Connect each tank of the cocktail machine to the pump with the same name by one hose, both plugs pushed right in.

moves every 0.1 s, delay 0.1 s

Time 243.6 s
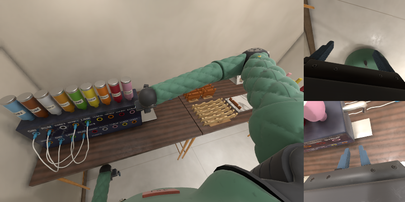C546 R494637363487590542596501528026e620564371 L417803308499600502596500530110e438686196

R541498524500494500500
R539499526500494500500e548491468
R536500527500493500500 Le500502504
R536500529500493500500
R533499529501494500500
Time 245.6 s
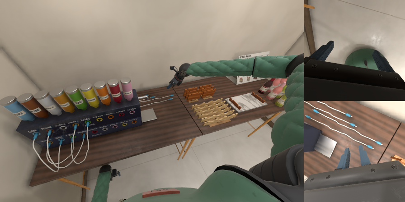C546 R541652433463589525558501581026e652557349 L417803307499600502596501530110e437686196

R499497498
hold
hold
R499500501500504500500
R499501502500508500500
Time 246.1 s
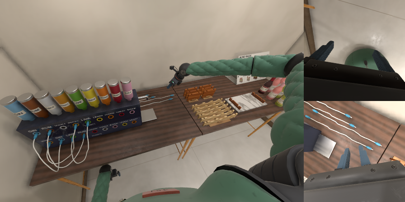C546 R541652434463589525558501582026e652557350 L416803308499600502596501530110e437686197

R500502502500512500500
R501502502500515500500
R500502503500517500500
R500503503500517500500e491502508
R500505503501517499500
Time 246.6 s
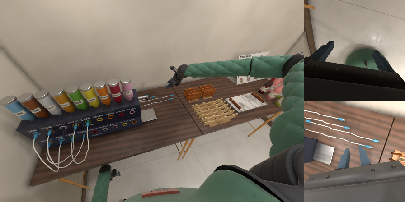C546 R541654436469589533575502566026e650558351 L416803308499600502596501530110e437686196

R501505504501517499500
R501505504500516500500
R501505503500517500500
R501504503501517500500
R501505502501516500500
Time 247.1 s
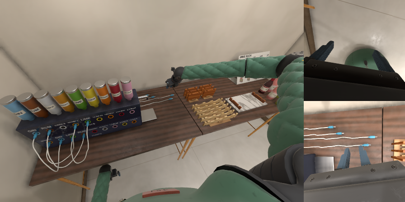C546 R540657438481589541592501540026e647560353 L417803308499600502596501530110e437686196

R501507502500516500500e487506510
R501506503500517500500
R501506504501517500500
R501507503501516499500
R501508502500516499500
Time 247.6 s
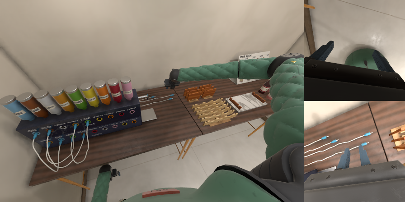C546 R540661440494589545599501510026e643563357 L417803308499600502596501530110e437686196

R502507502500517500500
R502508502501517500500e484508510
R502508501501516500500
R502507501500516500500
R502508501500516500500
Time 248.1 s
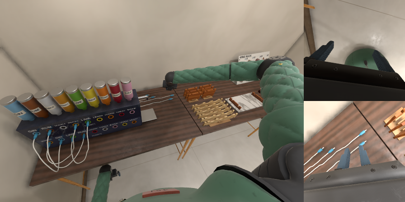C546 R540666442507589546598501482026e636568361 L417803307499600502596501530110e437686196

R502508501500517500500
R503509500500517500500e483509510
R502509500501516499500
R502510501501517499500
R503509501500517499500
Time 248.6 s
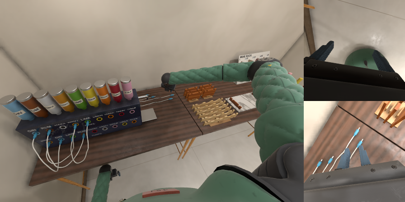C546 R541671444522589541587501451026e630571365 L417802308499600502596501530110e437686196

R503511500500516500500
R503512501501516500500e481511508
R503513501501517499500
R502513501500517499500
R502514500500516500500
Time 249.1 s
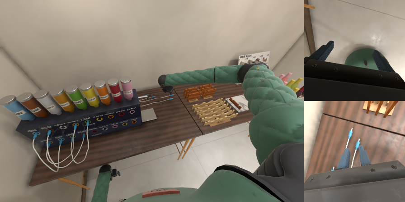C546 R542679446534588532568501426026e622577368 L417803307499600502596501530110e437686196

R502514500500516500500
R502515500501517499500
R501515500501517499500e478514506
R502515499500516500500
R501511500500512500500
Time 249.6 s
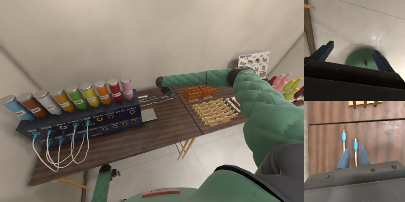C546 R543688448543588520542501409026e614585370 L417803307499600502596501530110e437686196

R502508499500508499500
R501503499501504500500
hold
hold
hold
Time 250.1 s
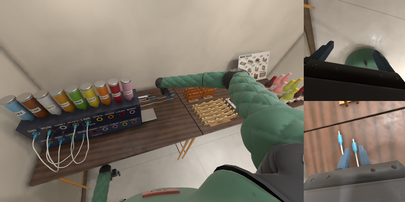C546 R544693448545588515529501404026e611588370 L417803307499600502596501530110e438686196

hold
hold
R501500499500501499500
R502501500
R503502500
R503502501
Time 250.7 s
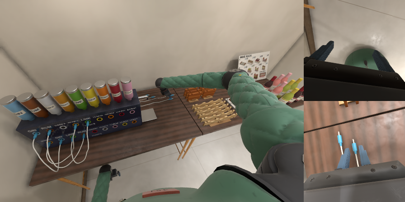C546 R544693449546588514528501404026e610588371 L417803307499600502596501530110e438686196

R503503500500501500500
R502503500
R502503500
R502503500
R502503499500501500500
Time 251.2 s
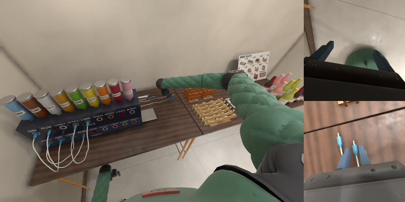C546 R546696449546588514527501404026e610590370 L417803307499600502596501530110e438686196

R501503499
R500504499
R500504498
R500504498
R500504499e492503502
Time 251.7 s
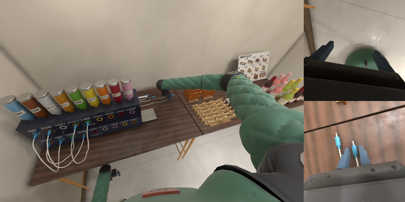C546 R546699449546588513527501404026e609592370 L417803307499600502596501530110e438686196

R499504499
R499502500
R500501499
R500499499
hold
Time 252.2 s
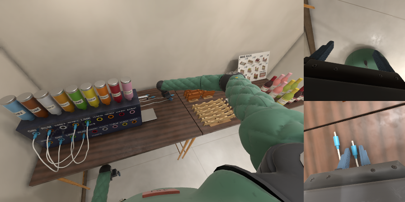C546 R546701450546588513527501404026e608592370 L417803307499600502596501530110e438686196

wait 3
R499497499
hold
hold
R500498499
hold
R500498499500500500474
hold
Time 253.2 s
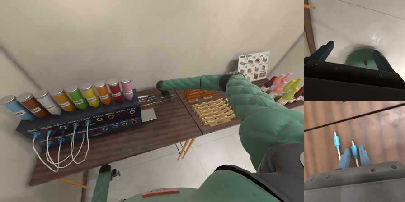C546 R546701450546588513527501404026e608592370 L417803307499600502596501530110e438686196

hold
hold
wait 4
R501487498
R502475498501499500500
R504464498e511484500
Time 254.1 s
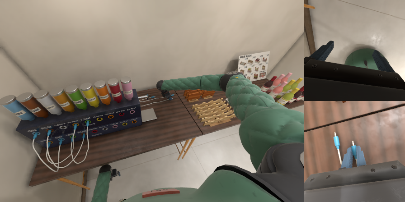C546 R547700449546588513527501404012e609591370 L417803307499600502596501530110e438686196

R507459497500498500500
R508455499499496500500
R508455500499495500500e515478498
R509451501500494500500
R508448501500493499500
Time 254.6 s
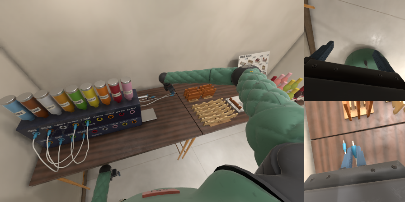C546 R550679449545588516532501405012e620580369 L417803307499600502596501530110e437686196

R508446501500492499500e516476496
R508444501500492500500
R508443501500493500500e514475495
R509442502500493500500
R508444502500493500500
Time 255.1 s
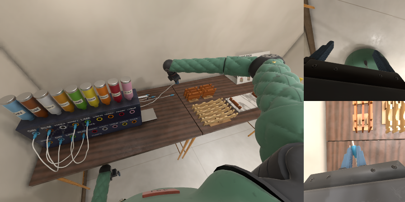C546 R555653450542588522544501410012e631566364 L417802307499600502596500530110e437686196

R509449501500493500500e512480494
R508450501500492499500
R507454499499492499500
R506458499500493500500
R504465499500493500500
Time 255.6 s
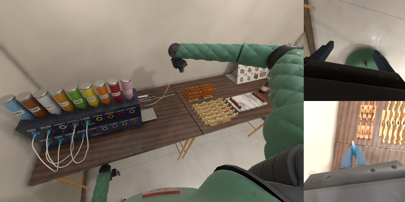C546 R559625451539588528557501418012e640554359 L417802308499600503596501530110e437686195

R504474500500492500500e505490496
R502480500500492500500
R500488498500490500500
R499493495500487500500
R499496492500485500500
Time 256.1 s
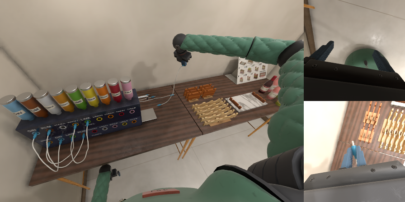C546 R562611450534588534570501428012e645549356 L417802308499600502596501530110e437686196

R498496488500484500500
R499496484500485500500
R498496479500484500500
R497497475500483500500e517499484
R496498473500484501500
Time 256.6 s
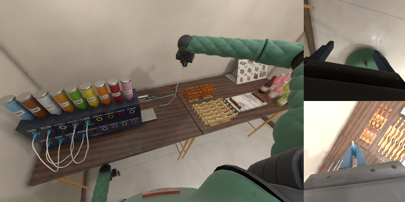C546 R562610443523588542587501451012e653550348 L417802308499600502596500530110e437686196

R496498469500484501500
R496499467500484500500
R496497465500484500500
R496497464500484500500
R495498462500483500500
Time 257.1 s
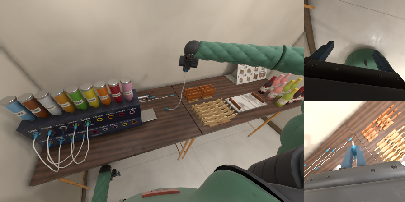C546 R561611427509588547598501479012e664552336 L416803308499600502596500530110e437686197

R495498464499484500500
R496498470499488500500
R496498478500492500500
R497499488500496500500
hold
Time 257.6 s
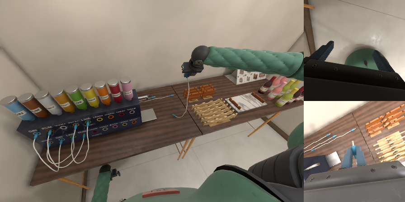C546 R560611410497588548600501504012e672553326 L416803308499600502596500530110e436686197

hold
hold
hold
L500499499
hold
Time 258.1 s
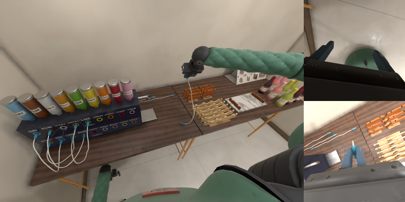C546 R560611410497588548600501505012e672553325 L416804308499600502596501530110e437686197

hold
hold
hold
hold
hold
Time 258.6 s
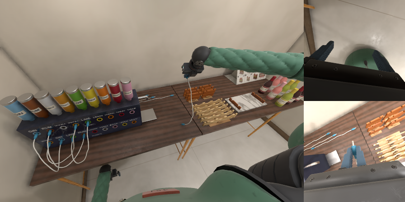C546 R560611410497588548600501505012e672553325 L416804308499600502596501530110e437686197

hold
hold
hold
hold
hold
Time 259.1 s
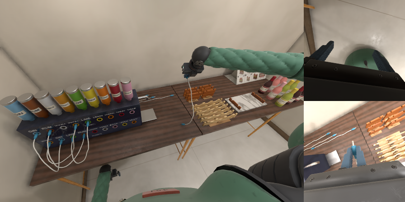C546 R560611410497588548600501505012e672553325 L416804308499600502596501530110e437686197

hold
hold
R492504497500495500500e497498504 Le500501503
R485511494500491500500
R478517490500487500500
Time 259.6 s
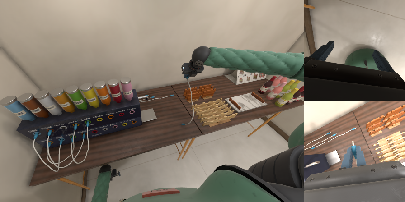C546 R559612409495588547600501507012e672552326 L416803308499600502596501530110e437686197

R474521487500484500500
R472522486500483500500
R472520486500483500500
R471519484500483500500e492503512
R470518482500483501500
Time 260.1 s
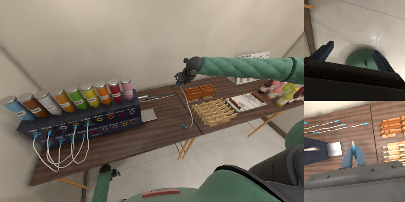C546 R548623404483588544594501535012e669555330 L416803308499600502596501530110e437686197

R470517480500485501500
R472516479500487501500
R473515476499488501500
R473514472499489501500
R473512468499489501500e490505512
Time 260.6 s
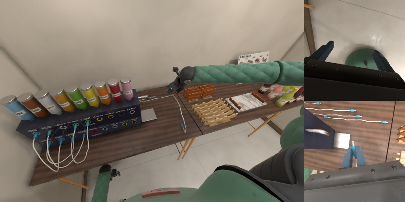C546 R534632394471588538581502558012e664557336 L416803308499600502596501530110e437686197

R473511467499489501500
R472511468499489501500
R471513469499489501500
R471514471499489501500e484507517
R471514472499489501500
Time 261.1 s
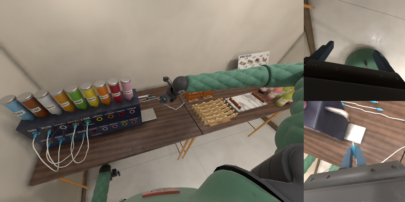C546 R520639379462588530568505573012e658561343 L416802308499600502596501530110e437686197

R469513476498491502500
R466515480497494503500
R465513482495497503500e472512523
R465513481494499504500
R464514482494500504500
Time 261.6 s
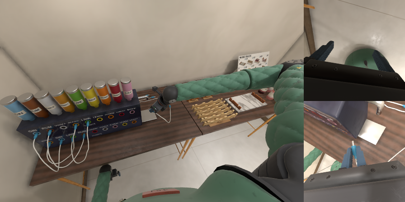C546 R504648368456587520557511581012e646567353 L417803308499600502596501530110e437686197

R465516483495500504500e470518519
R464515483495500504500
R464513483494500504500
R464513484494500504500
R463514484494500504500e468520514
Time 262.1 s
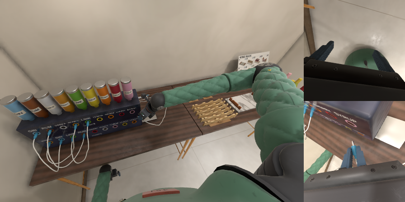C546 R485656359449586510556524579012e631577363 L417803308499600502596501530110e437686197

R463514484495500504500
R463514484495500504500
R464514485494501505500e470523508
R464514485494503505500
R464515487494507506500
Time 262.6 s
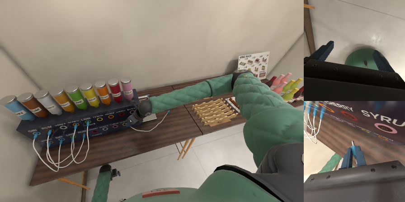C546 R465664352443582501554536576012e615589369 L417803308499600502596501530110e438686196

R463516487494511507500
R464516489495513507500e476546490
R463516489495513507500
R465515490494513507500
R465515490494513508500
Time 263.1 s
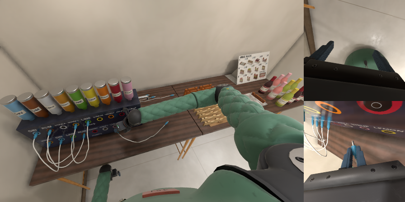C546 R445673346434575504561551560012e601611366 L417803308499600502596501530110e438686196

R464514490494514508500e475548478
R464513490495514507500
R464510490495514507500
R464509491495514506500
R464506497498515504500e464539473
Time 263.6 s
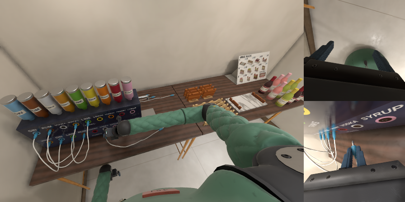C546 R426681340427567512566565538012e588637353 L417803308499600502596500530110e438686196

R465505502500516502500
R471503505501514500500
R480501505501510500500
R490499503
R498499500500502500500
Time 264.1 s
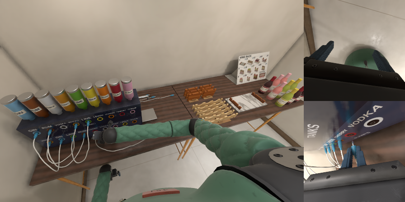C546 R409684341429565528571568520012e571653342 L418803308499600502596500530110e439686197

hold
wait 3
R501499500
hold
hold
hold
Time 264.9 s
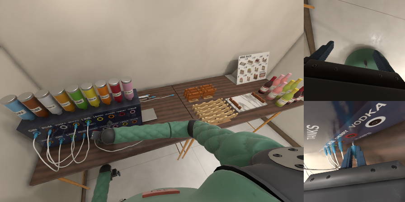C546 R408684342430565530571568519012e570654341 L418803308499600502596500530110e438686197

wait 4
R501499500e499496504
R500499501
R499499503
R499499504
R499498504
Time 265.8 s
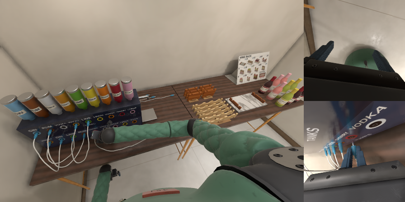C546 R407684343430565530571568519012e570653342 L418803308499600502596500530110e438686197

R500498503
R500498503
R500499503
R499499503
R499499503
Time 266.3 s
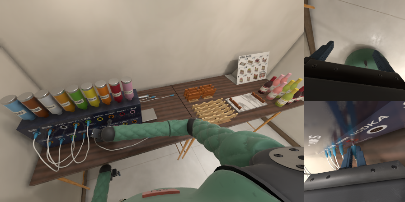C546 R407684345430565530571568519012e569652342 L418803308499600502596500530110e438686197

R500498503
R500498504
R500498504
R500498504
R500498505
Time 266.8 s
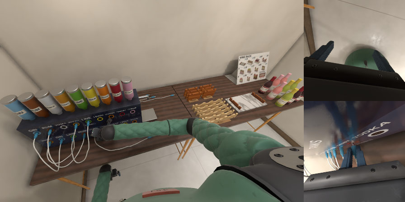C546 R406684347430565529571568519012e569652343 L418803308499600502596500530110e438686197

R500498505
R499498506
R499498506
R499498506501501500500
R498498507
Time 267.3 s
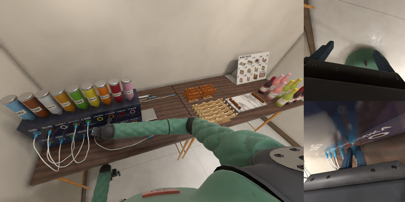C546 R406684348430566528571568519012e568651344 L417803309499600503596500530110e438686197

R498498508e496496505
R498498507
hold
R498498507
R498498508
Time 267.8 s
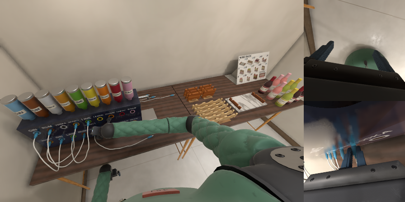C546 R405684349430566528571567519012e568650346 L417803309499600502596500530110e438686197

R501499500501500500500
R501499500501501500500
hold
hold
hold
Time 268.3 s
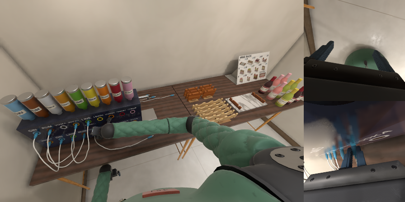C546 R406684348430566528572567519012e568650345 L418803308499600502596500530110e438686197

hold
R502498500501501501500
R502498499
hold
hold
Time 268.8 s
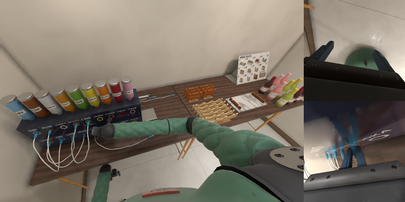C546 R406684348430565529571568519012e569651344 L418803308499600502596500530110e439686197

hold
hold
hold
R502499499500500500514
R502499500
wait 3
R508489496
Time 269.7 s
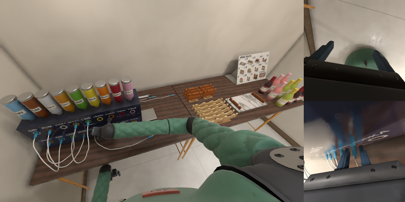C546 R406684348430565529571568519026e569651344 L418803308499600502596500530110e438686197

R517479491
R526478489501502499500e518494504
R531484490500504497500
R532491494500508494500
R534497497500512492500
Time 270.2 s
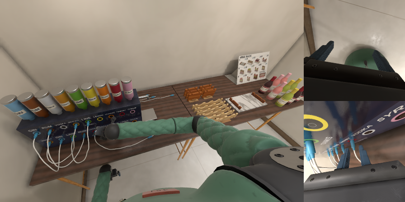C546 R417676344434567532574565516026e576649345 L418803308499600502596500530110e438686197

R535500497500514491500e509505493
R536501497500515491500
R537501499500515491500e508504494
R538502500499515490500
R537502500499514490500e506503495
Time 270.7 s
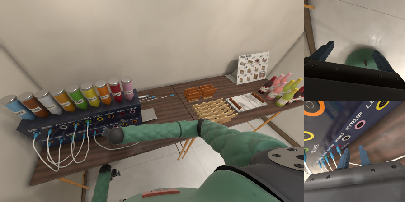C546 R433676344453576545584554497026e582652340 L418803308499600502596500530110e438686197

R537502500500515490500
R536501501500515491500e505503496
R536501502500515491500
R535501502500514490500
R534501500499514490500e502503495
